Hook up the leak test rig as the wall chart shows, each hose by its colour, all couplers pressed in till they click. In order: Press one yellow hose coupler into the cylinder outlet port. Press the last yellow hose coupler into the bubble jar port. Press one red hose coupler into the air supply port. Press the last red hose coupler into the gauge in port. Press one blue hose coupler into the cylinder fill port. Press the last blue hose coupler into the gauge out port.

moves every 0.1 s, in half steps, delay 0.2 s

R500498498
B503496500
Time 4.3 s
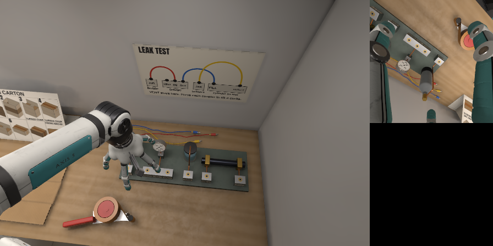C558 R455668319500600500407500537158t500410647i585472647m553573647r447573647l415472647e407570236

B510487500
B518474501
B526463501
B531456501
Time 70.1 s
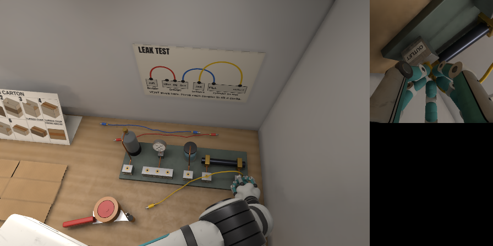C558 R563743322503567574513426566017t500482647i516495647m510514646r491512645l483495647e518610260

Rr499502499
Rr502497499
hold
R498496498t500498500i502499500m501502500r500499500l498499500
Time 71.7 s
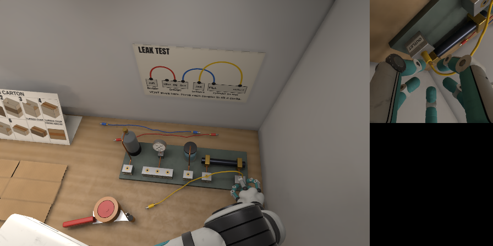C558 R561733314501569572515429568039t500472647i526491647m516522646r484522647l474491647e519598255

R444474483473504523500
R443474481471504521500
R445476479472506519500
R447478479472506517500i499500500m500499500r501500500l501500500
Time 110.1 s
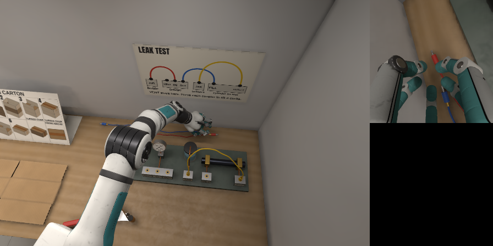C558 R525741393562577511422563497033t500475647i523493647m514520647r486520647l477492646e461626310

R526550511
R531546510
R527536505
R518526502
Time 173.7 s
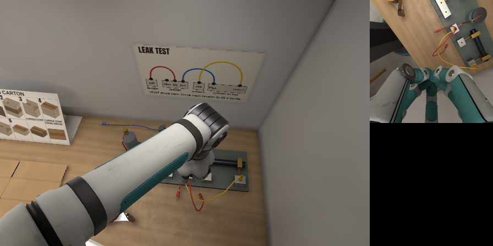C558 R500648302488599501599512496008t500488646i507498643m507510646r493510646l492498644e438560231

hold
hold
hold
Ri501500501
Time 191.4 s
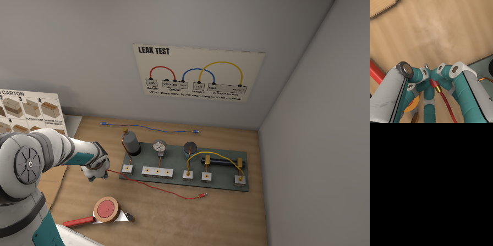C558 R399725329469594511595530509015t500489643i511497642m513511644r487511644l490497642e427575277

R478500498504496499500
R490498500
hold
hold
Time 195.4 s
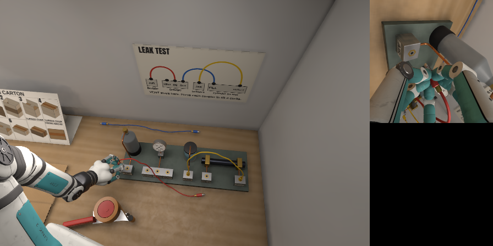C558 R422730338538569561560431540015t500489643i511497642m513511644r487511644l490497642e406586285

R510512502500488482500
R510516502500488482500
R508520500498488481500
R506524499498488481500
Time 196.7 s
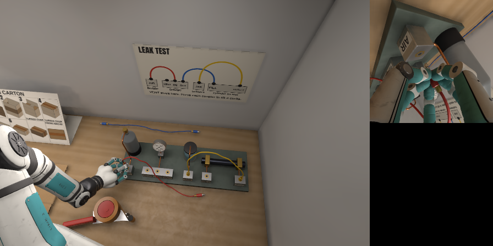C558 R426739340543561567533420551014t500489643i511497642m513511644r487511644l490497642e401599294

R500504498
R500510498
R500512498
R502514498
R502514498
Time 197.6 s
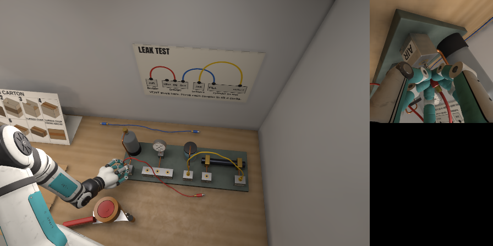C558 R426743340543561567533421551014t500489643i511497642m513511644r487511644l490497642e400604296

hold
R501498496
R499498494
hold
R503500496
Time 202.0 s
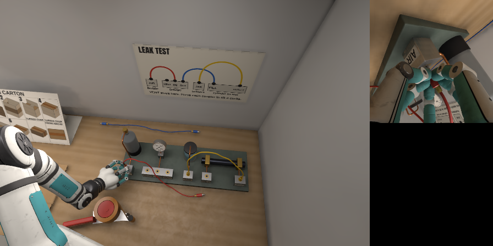C558 R425745340543560567533420551015t500489643i511497642m513511644r487511644l490497642e399605297

R502506498
R502504498
hold
R500502498
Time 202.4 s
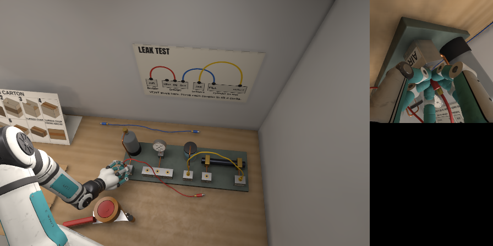C558 R426746339543560567533420551014t500489643i511497642m513511643r487512644l490498642e399607298

hold
hold
hold
hold
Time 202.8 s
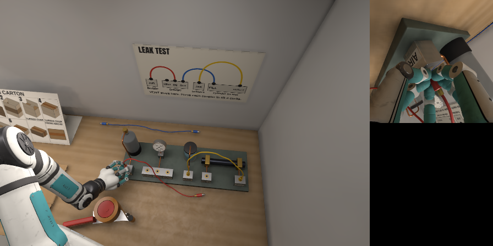C558 R425747339543560567533420551014t500489643i511497642m513511643r487512644l490498642e398607298

hold
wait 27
R503500496495498503500
R503498496493494505500
R504496499489490506500t500502499m493497497r507496497l503500499
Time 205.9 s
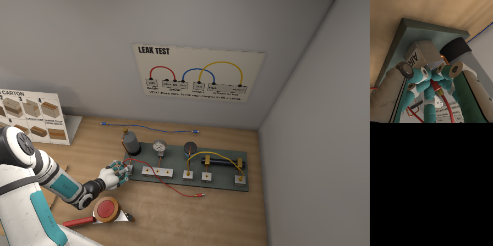C558 R425747339543561567533421551014t500489643i511497642m513511643r487512644l490498642e398607298

R504498499486488507500
R505498497486486507500
R503498496486484507500i497501499m493496497
R502498498486484507500
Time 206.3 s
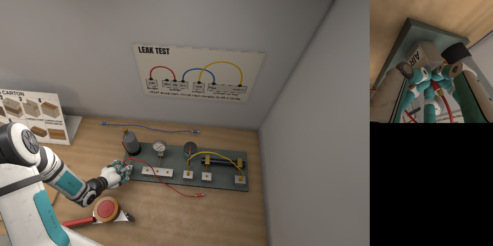C558 R426747339534569564532428562014t500489643i511497642m513511643r487511644l490498642e405601297

R505496497486484507500m493497497l503500498
R504496499487484506500t500503499
R504498499487484506500
R504498499487482504500
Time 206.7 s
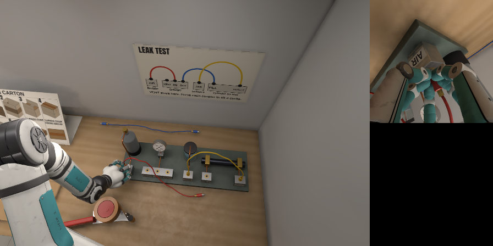C558 R426746339524576560528435571013t500489643i510497642m512510644r488511644l491498642e411597297

R505496497489482504500
R504496499489482504500
R504498499487482504500
R504498499487482504500
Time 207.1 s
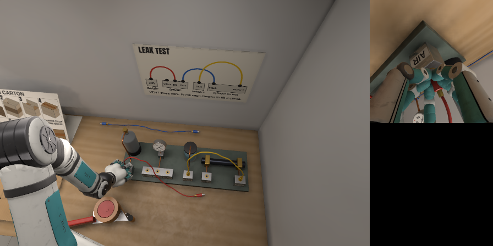C558 R426746339513583555519444580013t500490643i510497642m512511644r487511644l490498642e420593296

R504498499489482502500
R504498499487482502500
R502498498487482502500m493496497
R502498498485484501500
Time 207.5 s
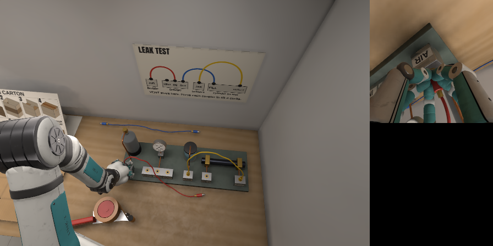C558 R427746339506587549509450586013t500490643i510497642m512511644r487510644l490498642e425591295

R504496499485486501500
R504496501484488501500
R502496500484490499500
R500496500482492498500
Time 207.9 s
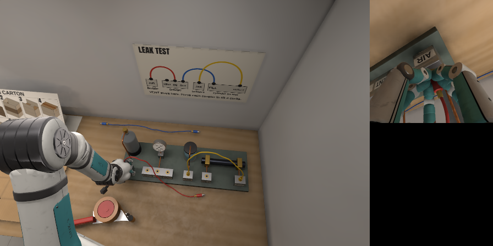C558 R427746338500592540500460592013t500490643i510497642m512511644r487510644l490498642e429589294

R500496500480496500500
R500498500478498500500i496501499r508497497l504501499
R500498500478500500500
R500498502482502498500t500503499m493496497
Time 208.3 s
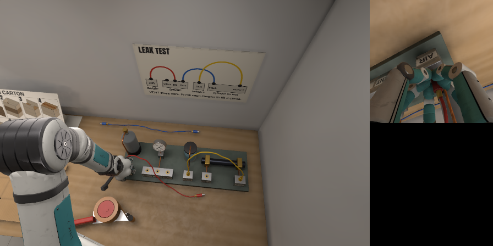C558 R427745338499596526495474596012t500490643i510497642m512510644r487510644l490498642e430587292

R502498502486504499500i496501498r507497497l504501498
R502498500l504501498
Rt500504498r507496497l505501498
Rm493496497
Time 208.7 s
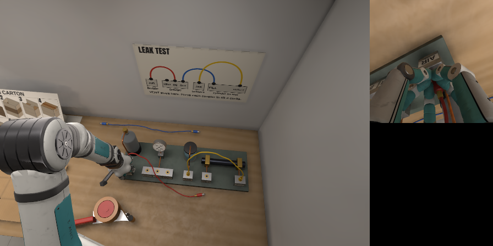C558 R427745338499599514496486599011t500489644i510497643m511509644r488510644l491498643e430588293

hold
Rt500505498m493496496r507496496
Ri495502497l505501497
hold
Rm492496496r508496496
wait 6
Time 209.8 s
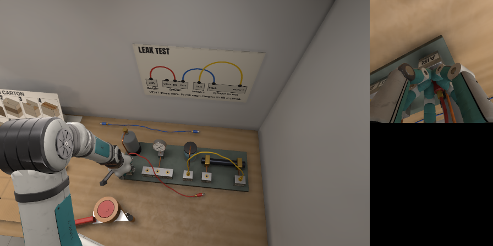C558 R427745339499599514496486599010t500490645i509497643m511509644r489510644l492498643e430588293

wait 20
Rm493496496r507495496
R501498496t500502499i498501499m494497498r506497498l502500499
Rt500495501i505498502m498503501r502503501l495498502
Rt500493501i507498503m499504502r501504502l493497503
R501500496t500490501i510497503m501508502r499507502l489496503
Rt500490501i511497502m503512502r497511502l488496502
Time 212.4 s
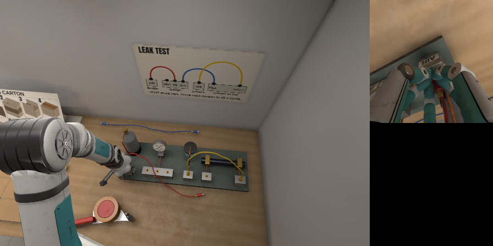C558 R427745338499599514496486599015t500486645i513495644m512510645r488511645l488496644e430588293

Rt500489501i511496501m506516501r495515501l488496501
Rt500492501i509497501m506516501r495515501l491497501
Rt500495500r496512500
Rm501501500r498502500
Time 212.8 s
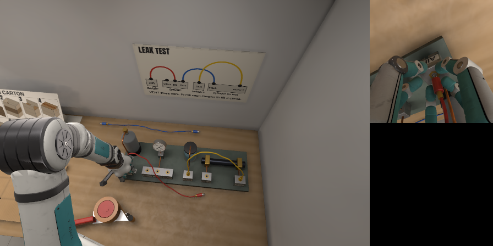C558 R427745338499599514496486599041t500473647i525492646m517524647r484524647l475492646e430588293

Rm499496500r500497500
Rr501495500
R502496500
R501494504r501498500
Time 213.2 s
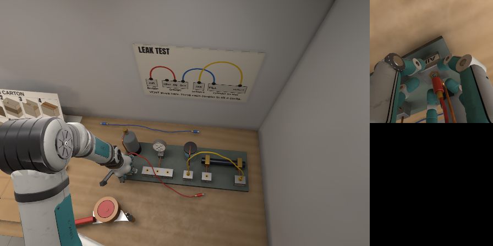C558 R427745338499599514496486599045t500471646i527491647m518526647r482526647l473491647e430588293

R502492511
R502492513
R500490510
R501486506
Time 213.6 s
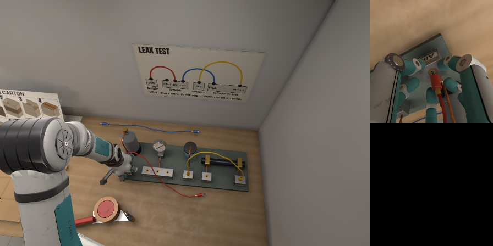C558 R427744340499599514496486599042t500471646i527491647m517524647r483524647l473491647e431588293

R501482504
R502482502
R500484500
R500486498
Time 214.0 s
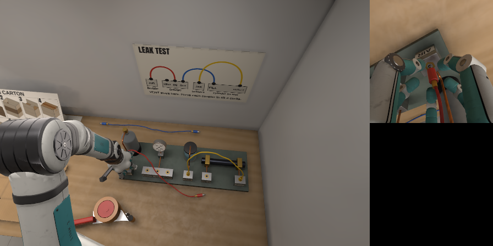C558 R427741342499599514496486599042t500471646i527491647m517524647r483523647l473491647e431586291

hold
hold
hold
hold
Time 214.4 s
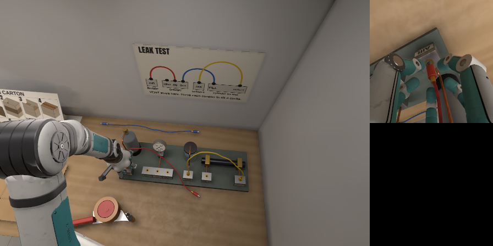C558 R427740342499599514496486599042t500471646i527491647m517524647r483523647l473491647e431585290

hold
hold
hold
hold
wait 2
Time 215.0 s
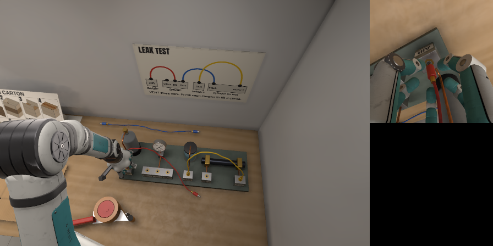C558 R427740342499599514496486599042t500471646i527491647m517524647r483523647l473491647e431585290

hold
hold
hold
hold
hold
hold
Rr499500500
hold
hold
hold
hold
hold
Rr501500500
hold
hold
hold
Rr500501500
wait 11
R500496498t500501500i498501500m499498500r501499500l502501500
R500494498t500505500i495502500m497495500r503496500l505502500
Rt500508500i492503500m495493500r505493500l509503500
Rt500510500i489503500m494491500r506491500l511503500
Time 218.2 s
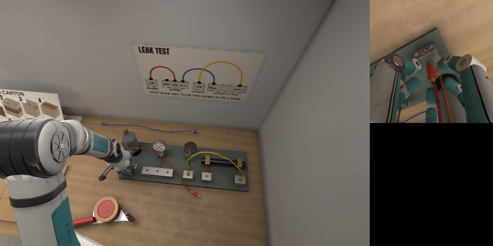C558 R427739342499599514496486599041t500472646i527491647m517523647r483523647l474491647e431585290

Rt500511500i489503500m493491500r507491500l508502500
Rt500507496i488504494m493490494r507491494l511504494
Rt500501500i498501499m499499499r501499499l502501499
Rt500501500i499501500m499499500r501499500l502501500
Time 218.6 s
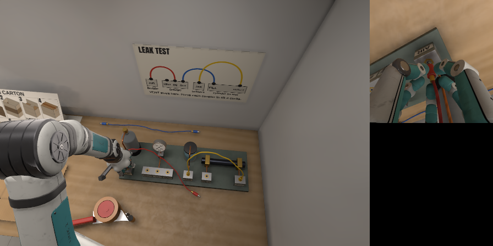C558 R427739342499599514496486599018t500484647i516495647m510514647r490514647l484494647e431585290

Rt500505499i493503497m495494497r504494497l507502497
Rt500517490i477508484m485480484r514480485l523507484
Rt500526481i465511469m478470469r521471470l534511469
Rt500520486i470510474m482475475r518476476l529510475
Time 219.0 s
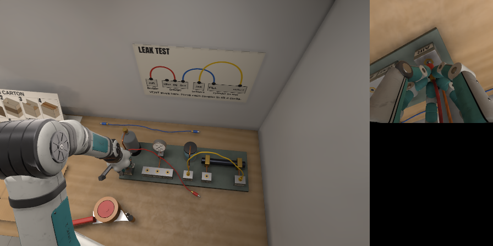C558 R427739342499599514496486599012t500486645i512496645m508511645r492511645l488496645e431585290

Rt500515489i475508480m485480481r514481482l525508480
Rt500518487i471510475m483477477r517478478l529509476
Rt500521484i467511470m481474472r519475473l532510471
Rt500522483i467511469m480473471r519474472l533511470
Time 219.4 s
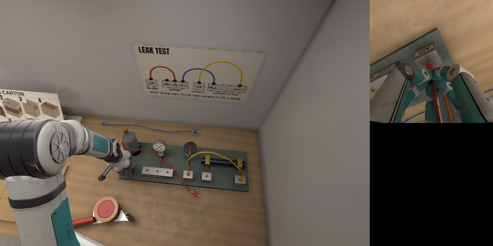C558 R427739342499599514496486599003t500490643i510497644m506507643r494507643l490497644e431585290

Rm480473470r519474471l533511469
Ri466511468
hold
hold
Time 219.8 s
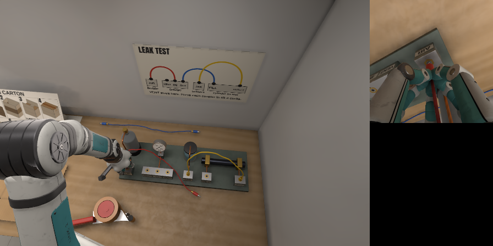C558 R427739342499599513496487599002t500491643i509497644m506507643r495507643l490497644e431585290

hold
R502500498
R502504498
R500506500
R502506500
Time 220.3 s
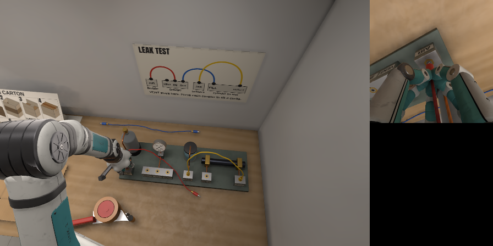C558 R427739342499599513496487599002t500491643i509496644m506507643r495507643l490497644e431585290

R502508498
R502510498
R502508500
R502508500
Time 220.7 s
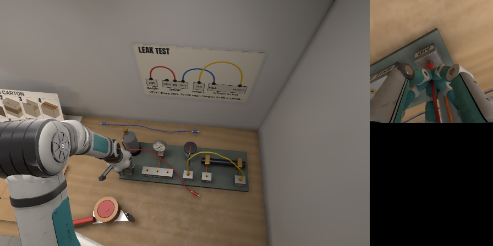C558 R427741342499599513496487599002t500490643i509496644m506507643r495507643l490497644e431586291

R502512500
R502512500
R502512498
hold
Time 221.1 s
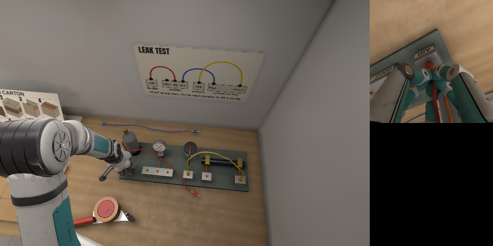C558 R427741342499599513496486599002t500491643i509496644m506507643r495507643l490497644e431586292

hold
hold
hold
R502510500
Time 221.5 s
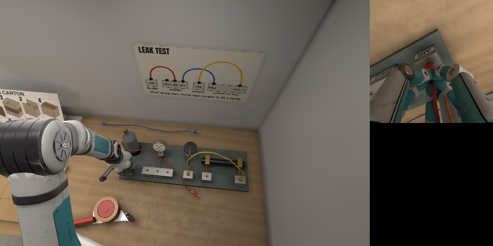C558 R427742342499599513496486599002t500491643i509496644m506507643r495507643l490497644e431587292

R502512500
R502512500
R502512500
R502514500
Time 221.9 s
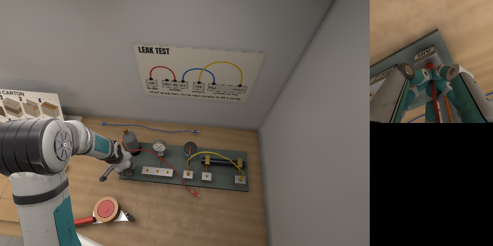C558 R427742342499599514496486599002t500491643i509496644m506507643r495507643l490497644e431587292

hold
R502514500
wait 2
R502510500
R502506498
R502504500
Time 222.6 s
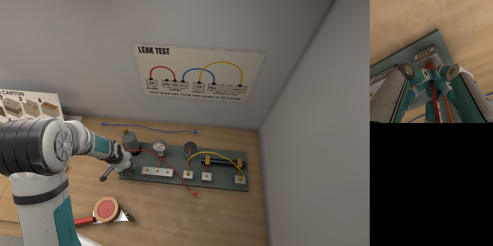C558 R427742342499599513496486599002t500491643i509496644m506507643r495507643l490497644e431587292

R502500500
R502496500
R502494500
R502492498
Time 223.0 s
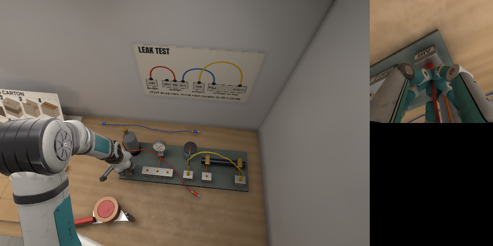C558 R427742342499599513496487599002t500491643i509496644m506507643r495507643l490497644e431587292

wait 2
R502494498t500520485i469511472m482476474r517476476l530509473
R502496500t500518486i471510474m483477476r516478477l529509475
R502498500t500512492i479508483m488484485r511484486l521506484
Rt500499499i497502496m498498497r501498498l504501496
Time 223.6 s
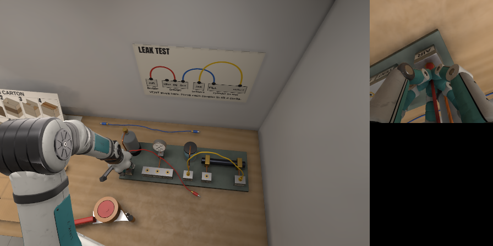C558 R427742342499599513496486599002t500490643i509496644m506507643r495507643l490497644e431587292

Rt500489503i510498502m506510503r493509503l491497502
Rt500488504i512497503m507512504r492511504l488496503
Rt500488503i513497503m508513503r491512504l487496503
R501498496t500495501i507498501m504506501r493509503l493498501
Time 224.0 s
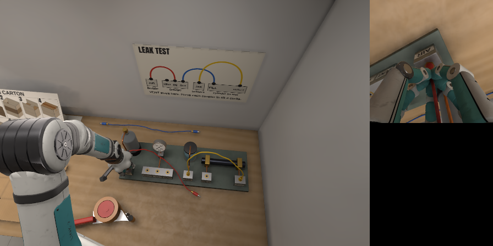C558 R427742342499599514496486599007t500487644i511495644m507508643r494509643l489496644e431587292

Rt500499500i502500500m501501500r495506502l498500500
R501498496t500499500i501500500m501501500r496506501l499500500
Rt500496500i504499500m503504500r495507500l496499500
Rt500494500i506498500m504505500r495508499l494498500
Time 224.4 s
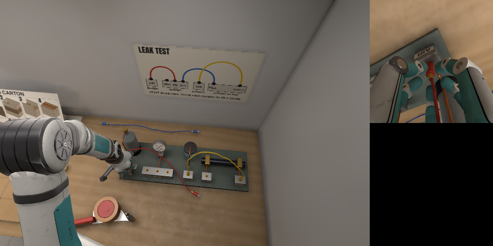C558 R427742342499599514496486599032t500477647i522493646m513519646r485520647l478493646e431587292

hold
hold
Rr500501500
R500496498r502499500
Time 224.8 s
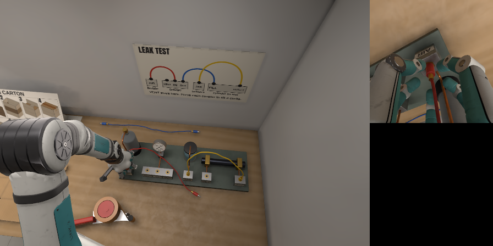C558 R427742342499599514496486599046t500471647i527491646m517523646r479528647l473491646e431587292

R501486494r502498500
R500474490r503497500
R499464484r502497500
R500458478r502497500
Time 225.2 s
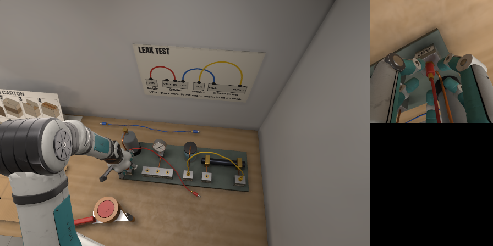C558 R427741342499599514496486599045t500471647i528491647m517524646r480527647l472491646e431586291

R499460465r502498500
R496464456
R499466451r501499500
R503468454
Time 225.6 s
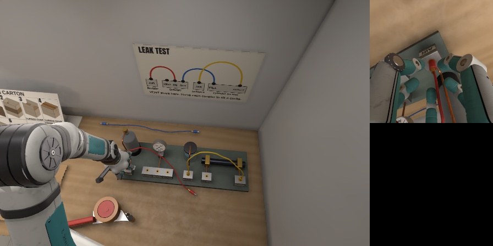C558 R427733337499599514496486599043t500471647i528491647m517524646r483524647l472491646e431579284

R507470463498492500500
R510470471494484497500r499500500
R513470476493478496500
R516472481492474498500
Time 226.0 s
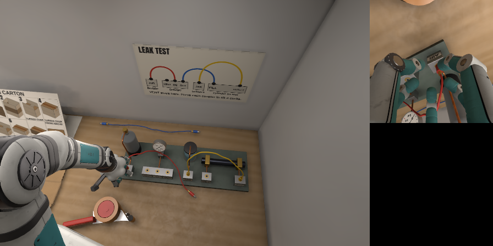C558 R427727328499599514494486599042t500471647i528491647m517524646r484523647l472491646e431573275

R518472481494472499500
R520474480494470499500
R522474480493470496500
R524474480493472496500
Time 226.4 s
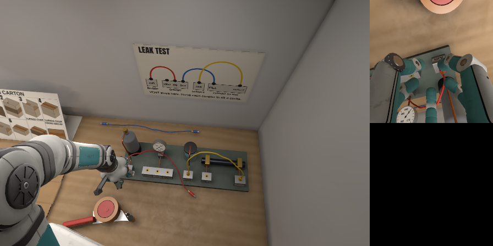C558 R430720323498600508473492596042t500471647i528491647m517524646r483523647l472491646e434568267

R526476483493472496500
R527480485492472498500
R523484488494478499500
R516488493496484497500
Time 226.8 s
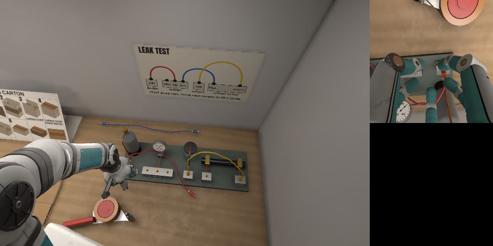C558 R435715319499600503452497588042t500471647i528491647m517524646r483523647l472491646e436566262

R509492496
hold
hold
hold
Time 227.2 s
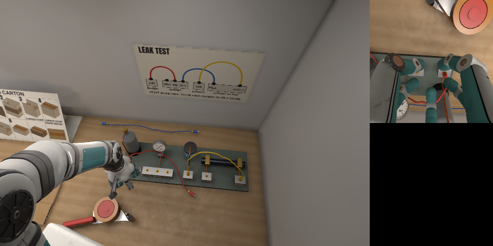C558 R438713318500600500444500583042t500471647i528491647m517524646r483523647l472491646e436566261

R516500491496496497500
R535500487495490495500
R556502483492486490500
R571506479491482486500
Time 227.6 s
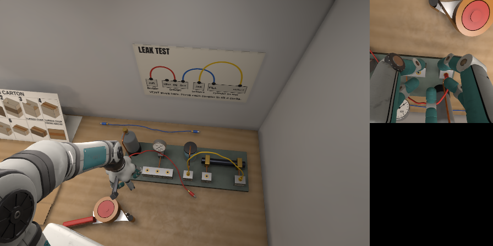C558 R440713317502600498442502581042t500471647i528491647m517524646r483523647l472491646e437566261

R575510480489480484500
R575512482489478484500
R573514484489478484500
R573518484489480482500
